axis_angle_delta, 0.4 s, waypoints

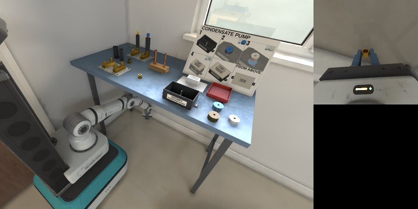R 775 -4 42, 19 13 -97, -55 84 0, 25. Camera -177 -624 1222, 67 36 -64, 54 -84 9

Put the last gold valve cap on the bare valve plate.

position: -2.6 -4.4 3.9; rotation: -0.01 0.05 -1.00 7.5; gripper: 2.2
